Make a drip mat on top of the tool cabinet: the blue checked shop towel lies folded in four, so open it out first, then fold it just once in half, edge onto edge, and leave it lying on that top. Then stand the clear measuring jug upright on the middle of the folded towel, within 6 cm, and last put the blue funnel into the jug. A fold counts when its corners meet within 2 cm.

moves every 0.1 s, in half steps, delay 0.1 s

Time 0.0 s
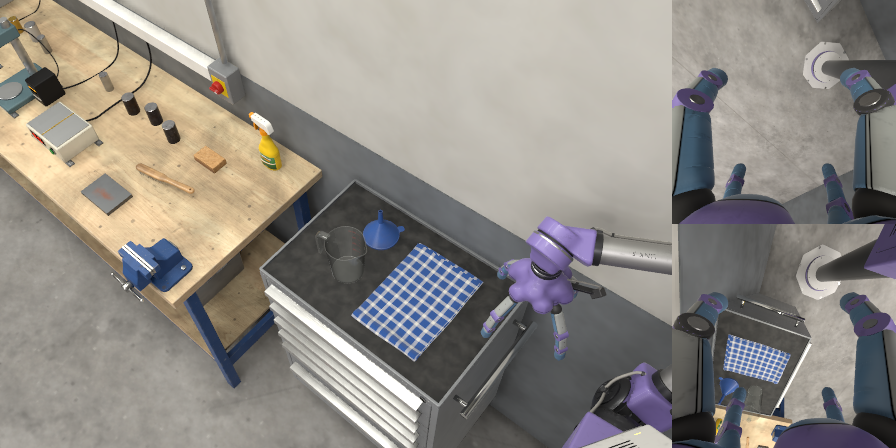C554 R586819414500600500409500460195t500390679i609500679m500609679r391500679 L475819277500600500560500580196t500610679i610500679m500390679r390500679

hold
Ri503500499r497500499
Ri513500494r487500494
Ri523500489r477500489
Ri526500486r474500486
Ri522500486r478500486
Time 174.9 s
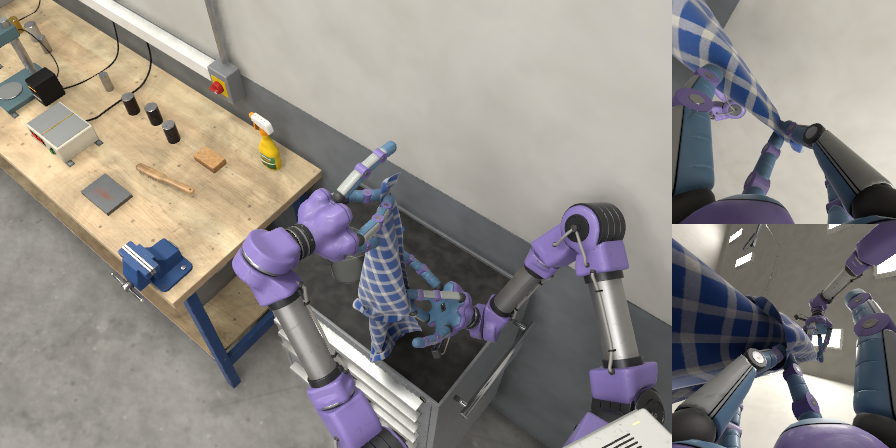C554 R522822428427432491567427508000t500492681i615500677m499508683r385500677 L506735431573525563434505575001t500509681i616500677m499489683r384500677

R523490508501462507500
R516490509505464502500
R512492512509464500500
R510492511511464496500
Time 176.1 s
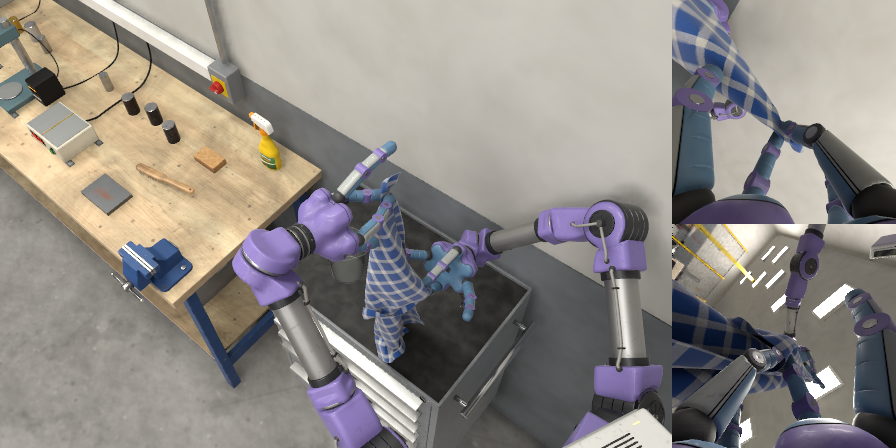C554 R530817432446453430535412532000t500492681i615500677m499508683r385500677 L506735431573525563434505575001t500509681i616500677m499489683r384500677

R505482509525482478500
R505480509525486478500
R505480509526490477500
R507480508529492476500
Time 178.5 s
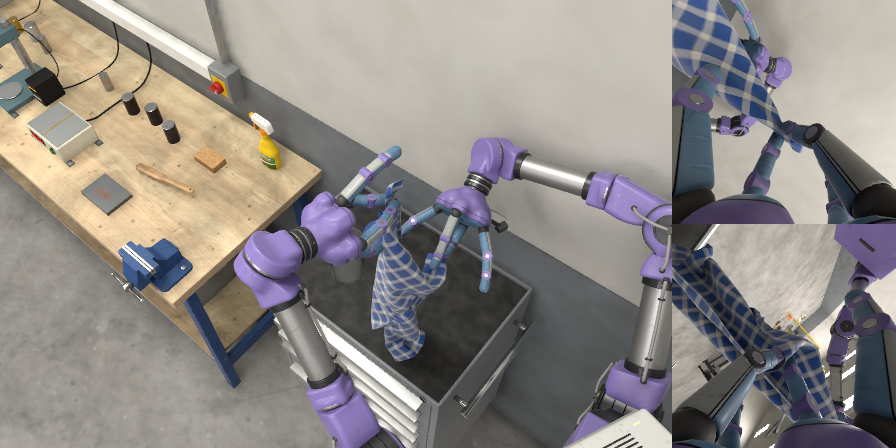C554 R537802439450547428473412461000t500492681i615500677m499509683r385500677 L508736428575525561436506577001t500509681i616500677m499488683r384500677

R524458511530512492500 L509504489498504499500
R524458511531512494500 L510504487498504499500
R523458513531514494500 L508504488
R526458512532512497500 L508504488497502501500
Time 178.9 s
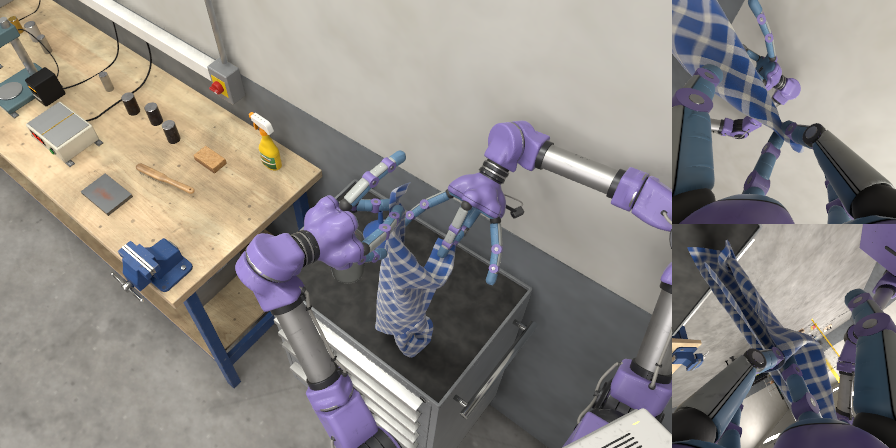C554 R542794442447565445464424446000t500492681i615500677m499509683r385500677 L510736426577526558438508578001t500509681i616500677m499488683r384500677

R527458512533512500500 L509502489
R527460512532510501500 L509502489498502499500
R527462512531508503500 L508504488500504500500
R526464512531506503500 L508504488
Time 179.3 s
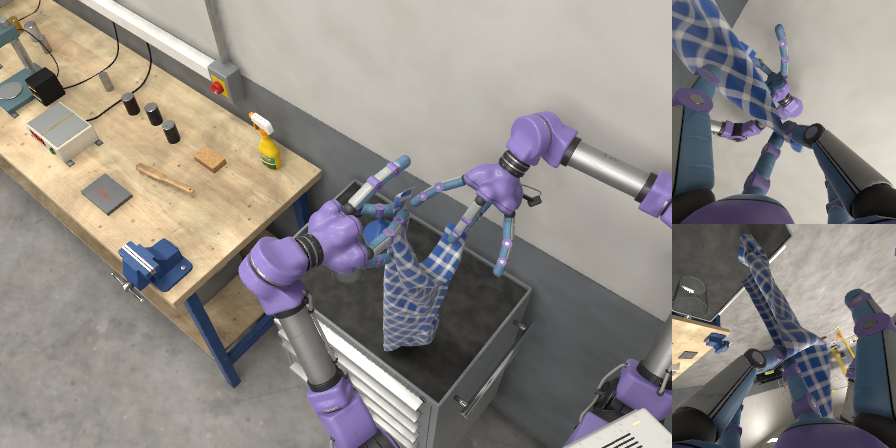C554 R547787445443574464459437434000t500492681i615500677m499509683r385500677 L511737423577527558439509578001t500509681i616500677m499488683r384500677

R526466512531506503500 L508504488499502502500
R524468511531504503500 L508502488
R524470511531504503500 L508502488
R526468512530504502500 L509504489499500502500
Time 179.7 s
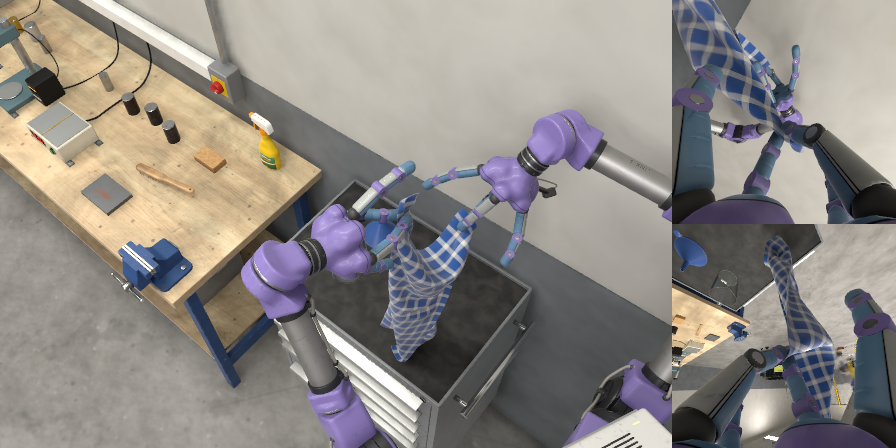C554 R553779449440579487458454422000t500492681i615500677m499509683r385500677 L513738420578527556440508579001t500509681i616500677m499488683r384500677

R528464515530504502500 L509504489
R533458519530504502500 L508502486
R538454522531506503500 L508502486
R539450524529508504500 L508504488501500503500
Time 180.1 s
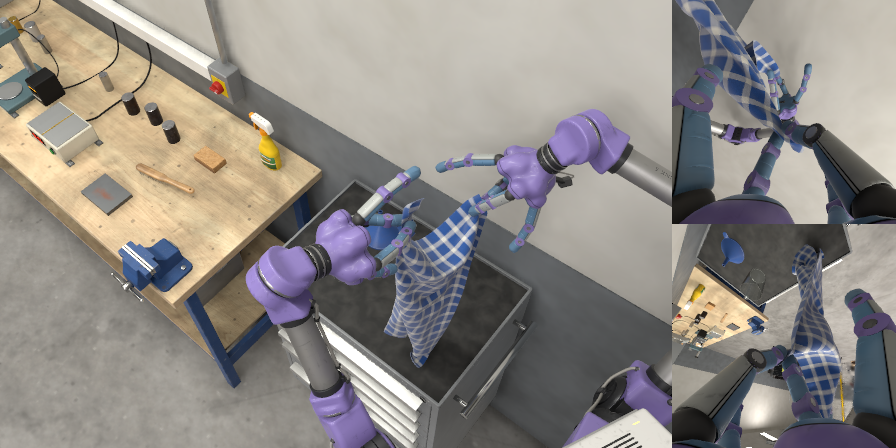C554 R559771453438578506456471415000t500492681i615500677m499509683r385500677 L515738418577528557439508579001t500509681i616500677m499488683r384500677

R540448527529510504500 L509502489
R541448532526512505500 L509502489501500503500
R541450530523512504500 L508504488
R541450532520514505500 L509504489
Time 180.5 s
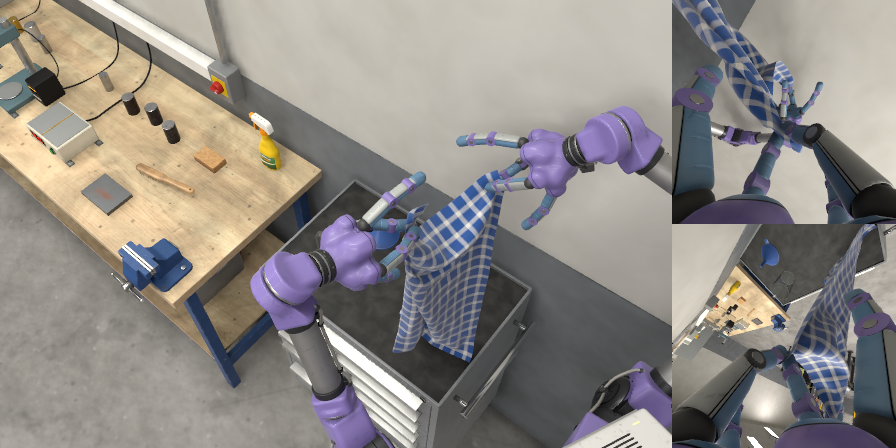C554 R568760460436572525450486414000t500492681i615500677m499509683r385500677 L517739415577529557439506579001t500509681i616500677m499488683r384500677

R539450531520514505500 L508504488502498501500
R541450530519514506500 L508502488
R540452529517514506500 L509502489
R534458526514514504500 L508502493499500502500
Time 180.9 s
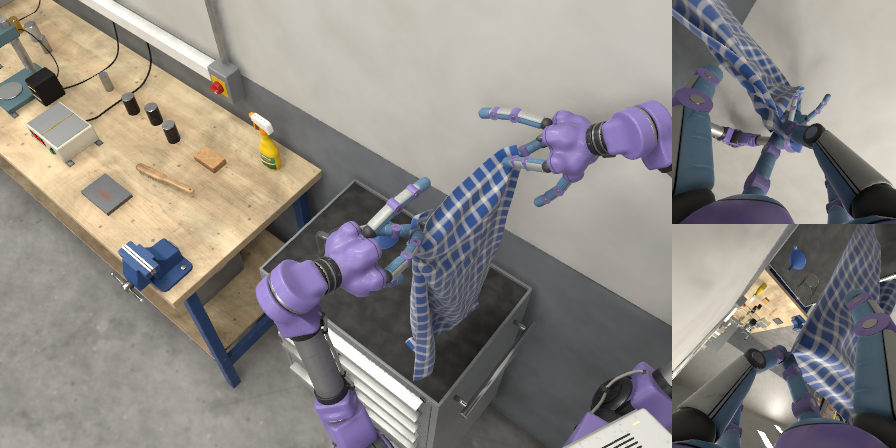C554 R576749467436565541443496418000t500492681i615500677m499509683r385500677 L518740413576529559438505578001t500509681i616500677m499488683r384500677

R526466520510512502500 L503502493
R515482511505506502500
R505494504504502502500
L500500500
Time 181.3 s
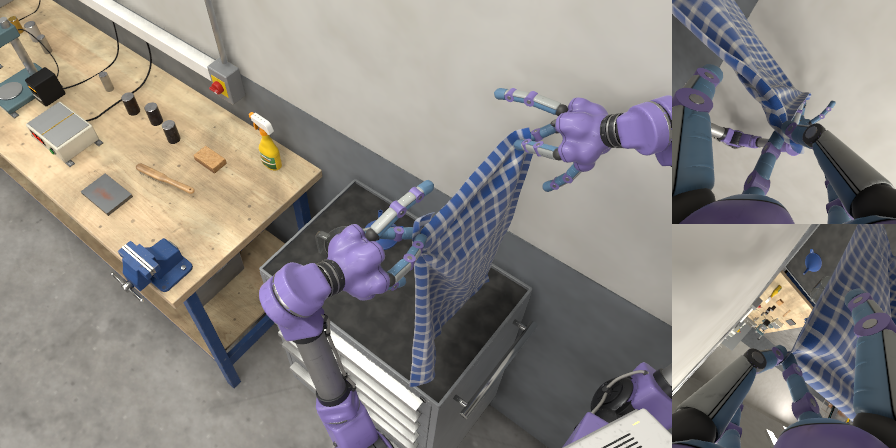C554 R581743470438561549438499422000t500492681i615500677m499509683r385500677 L519740412575529559438505578001t500509681i616500677m499488683r384500677

hold
hold
hold
hold
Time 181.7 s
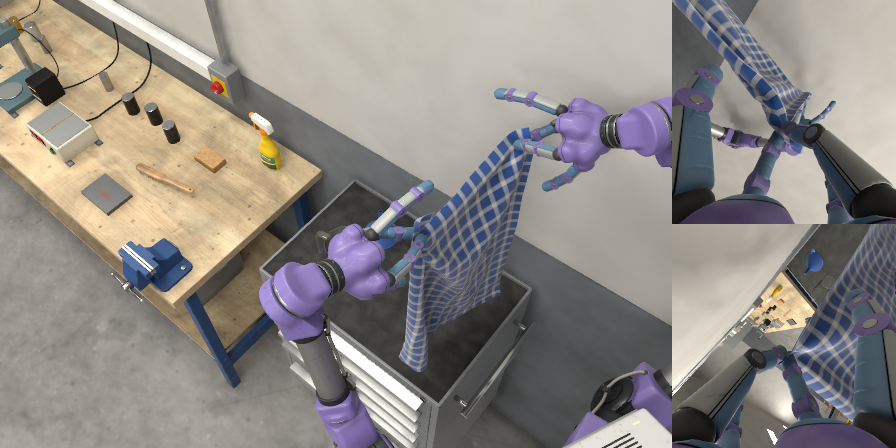C554 R581743470438561549438499422000t500492681i615500677m499509683r385500677 L519740412576530558438505578001t500509681i616500677m499488683r384500677

hold
hold
hold
hold
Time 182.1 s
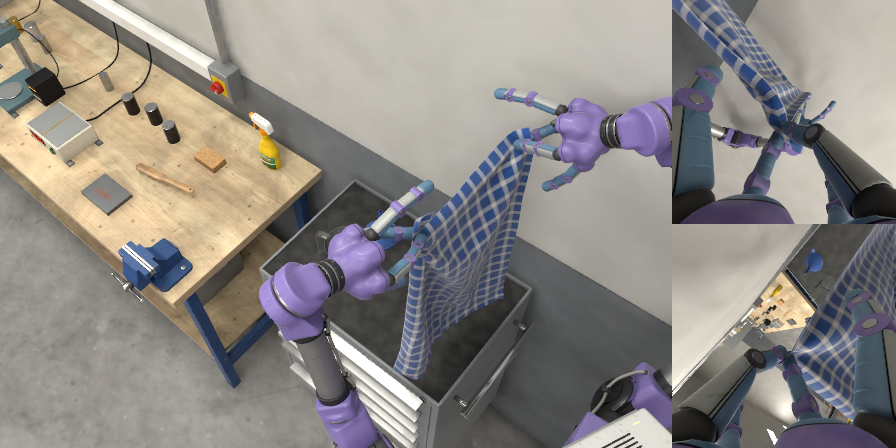C554 R581743470438561549438499422000t500492681i615500677m499509683r385500677 L519740412576530558438505578001t500509681i616500677m499488683r384500677

hold
hold
hold
hold
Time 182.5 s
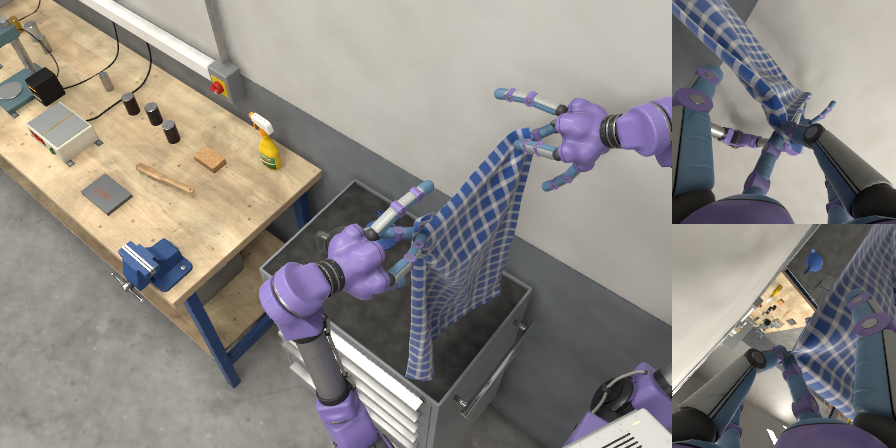C554 R581743470438561549438499422000t500492681i615500677m499509683r385500677 L519740412576530558438505578001t500509681i616500677m499488683r384500677

hold
hold
hold
hold
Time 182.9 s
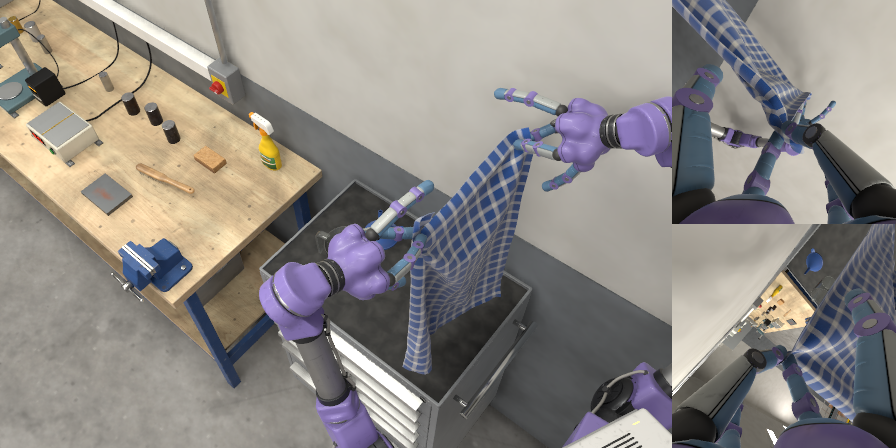C554 R581743470438561549438499422000t500492681i615500677m499509683r385500677 L519740412576530558438505578001t500509681i616500677m499488683r384500677

hold
hold
hold
hold
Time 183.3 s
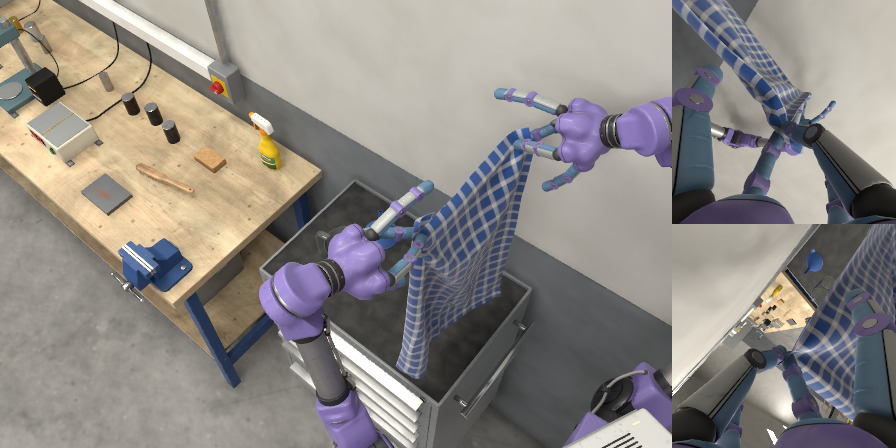C554 R581743470438561549438499422000t500492681i615500677m499509683r385500677 L519740412576530558438505578001t500509681i616500677m499488683r384500677

hold
hold
hold
hold
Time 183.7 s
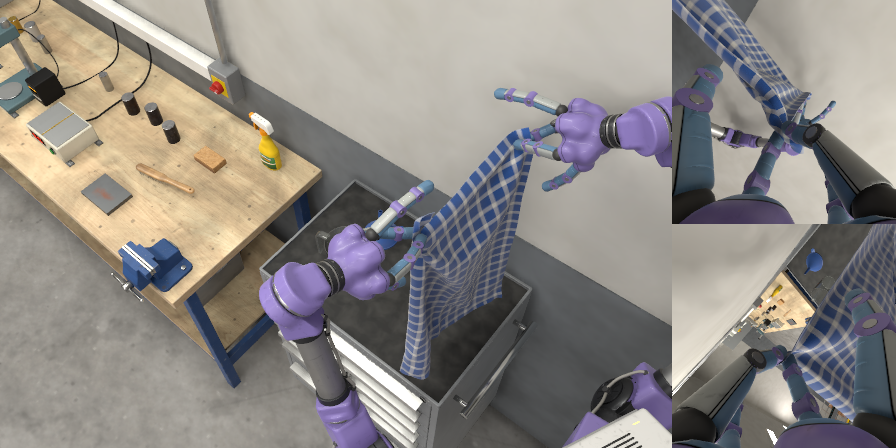C554 R581743470438561549438499422000t500492681i615500677m499509683r385500677 L519740412576530558438505578001t500509681i616500677m499488683r384500677

hold
hold
hold
hold
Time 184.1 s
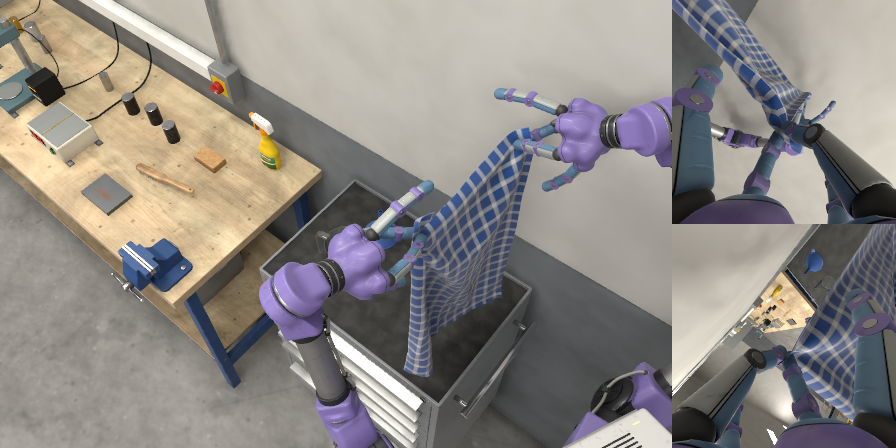C554 R581743470438561549438499422000t500492681i615500677m499509683r385500677 L519740412576530558438505578001t500509681i616500677m499488683r384500677

hold
hold
hold
hold
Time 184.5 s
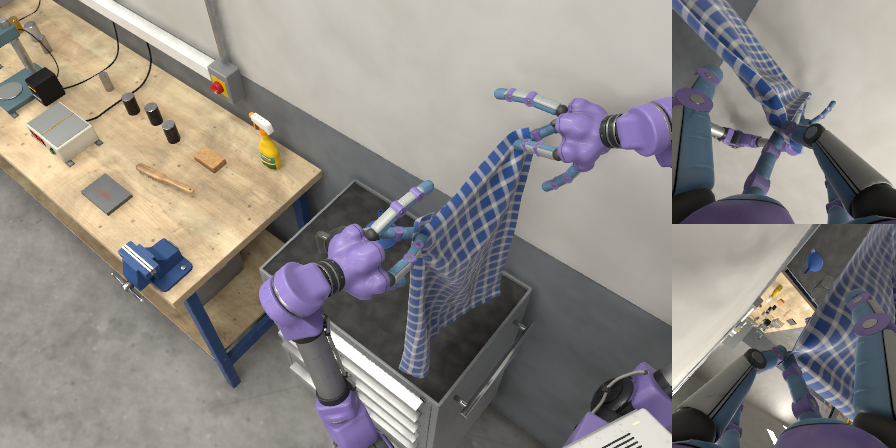C554 R581743470438561549438499422000t500492681i615500677m499509683r385500677 L519740412576530558438505578001t500509681i616500677m499488683r384500677

hold
hold
R496520500496502494500 L496524500499504497500
R490544502492502490500 L488550501495506496500
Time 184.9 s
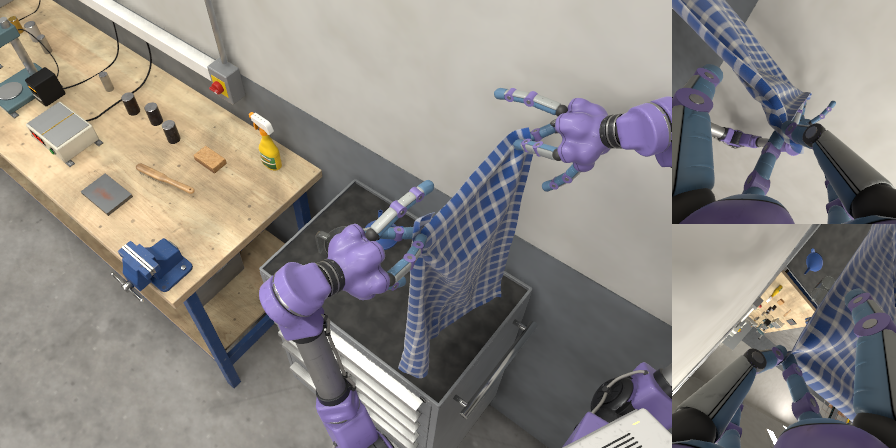C554 R581743470438561549438499422000t500492681i615500677m499509683r385500677 L519740412576529558438505578001t500509681i616500677m499488683r384500677

R483566503490504484500 L480572504493508492500
R483578503487504481500 L480582504493508490500
R484580502485504480500 L481588503492508490500
R482582501485504480500 L479588504492508490500
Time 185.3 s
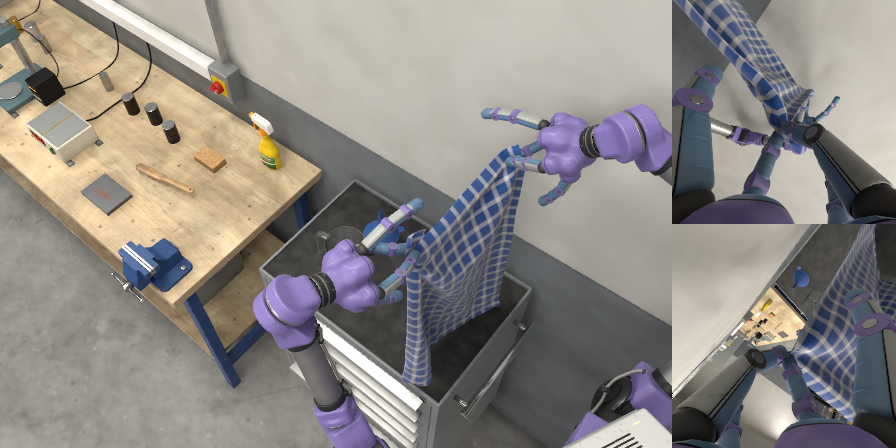C554 R578758471447572545436500423000t500492681i615500677m499509683r385500677 L516756412580527553442512581001t500509681i616500677m499488683r384500677

R481582503488504479500 L479588504491506491500
R481582503488504479500 L479590502489506491500
R481582503488504479500 L479588502488506488500
R481582503487504481500 L480588504486504487500
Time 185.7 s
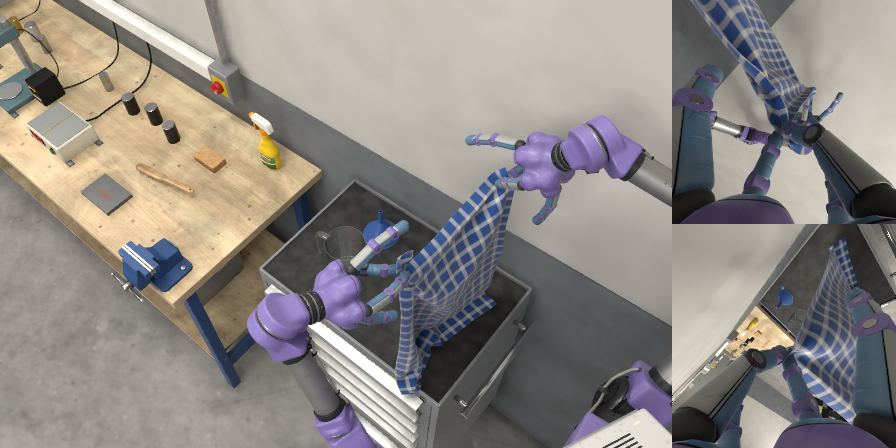C554 R575773471457581539434502425000t500492681i615500677m499509683r385500677 L512772413584524549446520582001t500508681i616500677m500488683r384500677

R482580505489504482500 L480588504484502486500
R482582505489502482500 L480588504482502485500
R481582507488502483500 L479588508482502485500
R481582509490502484500 L479588508480500486500
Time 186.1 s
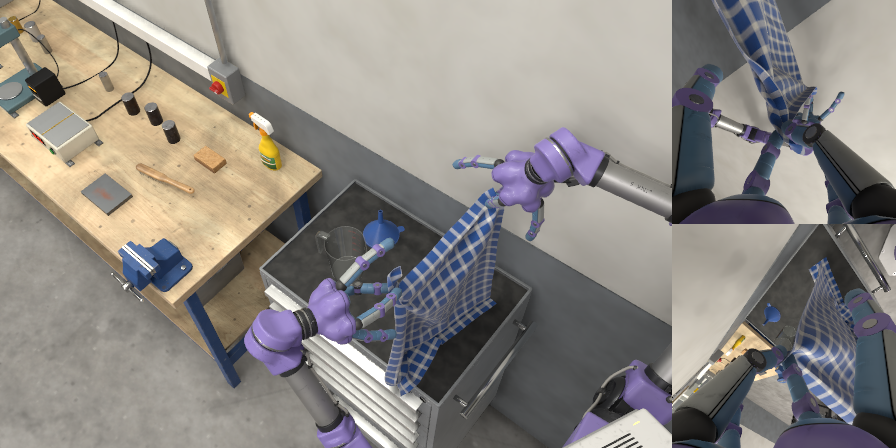C554 R571794472471591531433504426000t500492681i615500677m499509683r385500677 L508793414587519545451537579001t500508681i616500677m500488683r384500677

R481582507491500487500 L480588506478500486500
R481582507491500487500 L480588506477498483500
R481582509491500487500 L479590508475498482500
R481580509490500489500 L479588508474498484500
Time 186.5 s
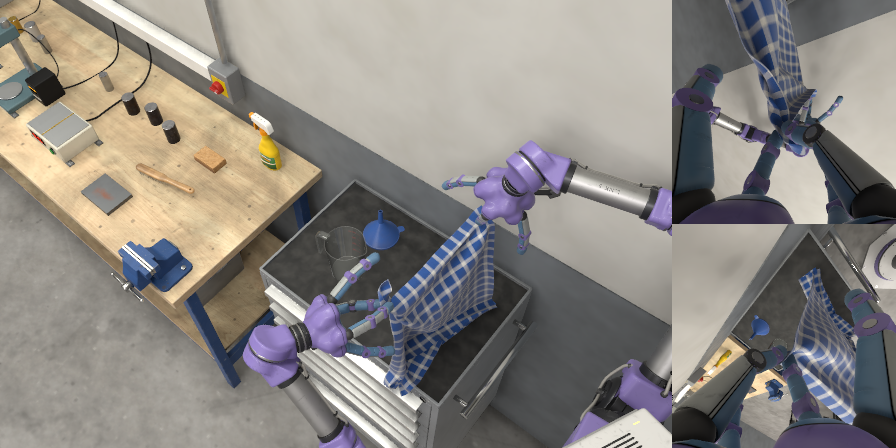C554 R567811473480595524433505426000t500492681i615500677m499509683r385500677 L504812415589515543456554571000t500508681i616500677m500488683r384500677

R480580511491500491500 L479588508474496484500
R482580511491500491500 L480586511474494484500
R481580513493500492500 L480586511474492484500
R479578512494500495500 L477586512473492486500
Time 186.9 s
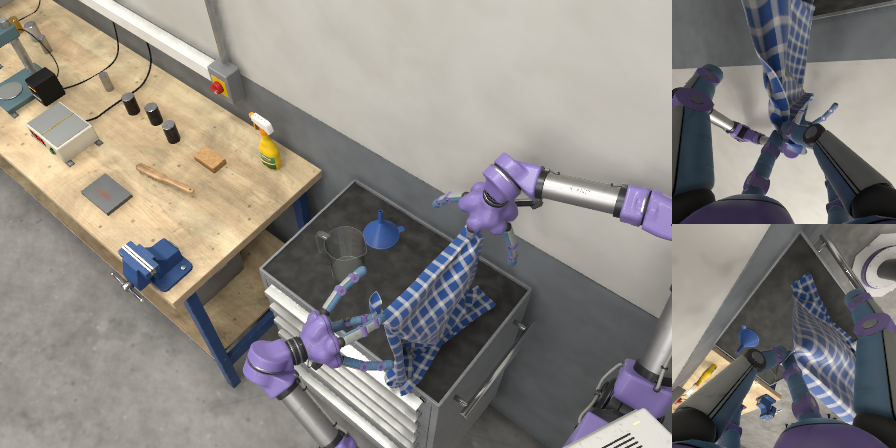C554 R564827475486597517434504425000t500492681i615500677m499509683r385500677 L500828417589512543461570560000t500508681i616500677m500488683r384500677

R481576513495500498500 L479582512473492486500
R480574515495500498500 L479578512475492487500
R480572515496498498500 L480576515475490487500
R480570515496498500500 L480576515474488488500
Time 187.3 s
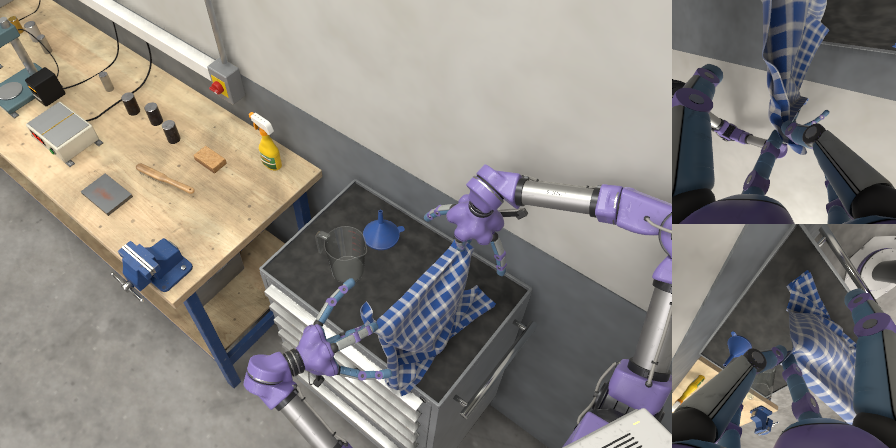C554 R559845478489599512434502425000t500492681i615500677m499509683r385500677 L495848420588511547468585542000t500508681i616500677m501488683r384500677

R479570517 L480576515474488488500
R478570519497500503500 L479578517474488488500
R477570518498500504500 L477578518477488487500
R478570519498500505500 L479574517477486487500
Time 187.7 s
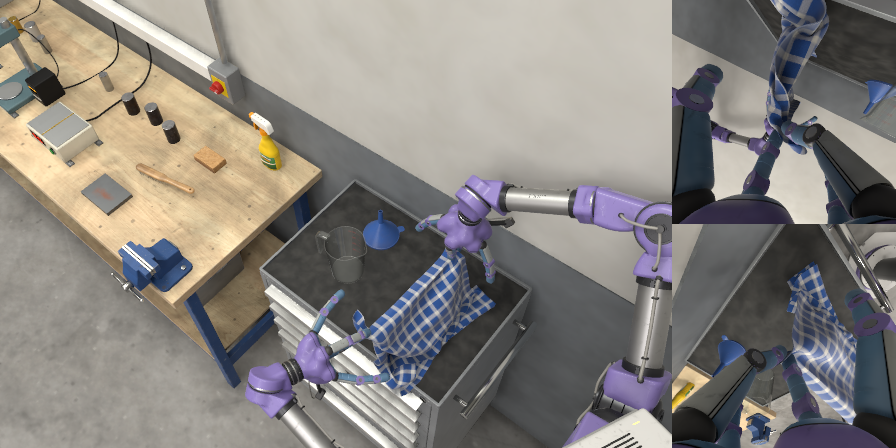C554 R554860481488599508435499424000t500492681i615500677m499509683r385500677 L491864424585511552474594522000t500508681i616500677m501488683r384500677

R478570521499500506500 L478574519476486489500
R478568521501500507500 L478572521479486493500
R478560521501500507500 L478564521483484494500
R480550520501500507500 L479556517485484495500
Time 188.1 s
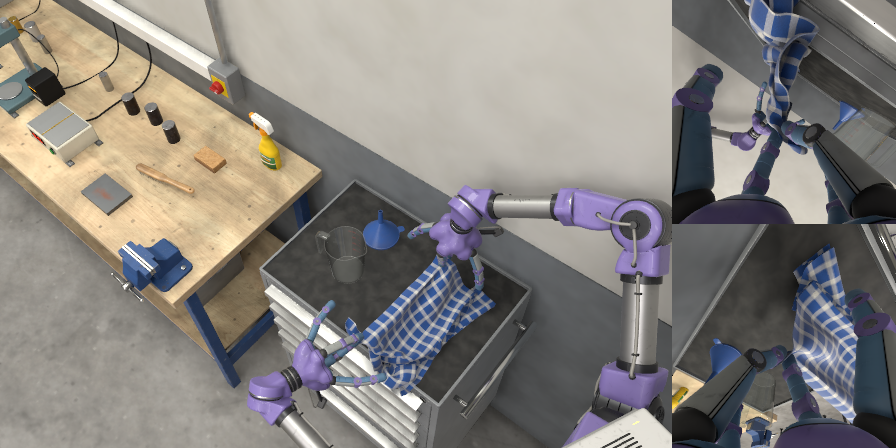C554 R549875485485599507435495424000t500492681i615500677m499509683r385500677 L486880429580513558480598505000t500508681i616500677m501488683r384500677

R480544520504500506500 L479550517486486498500
R479542521506500507500 L478546519487486499500
R479540523505500509500 L479542521489484500500
R479538523505500509500 L479542521490484502500
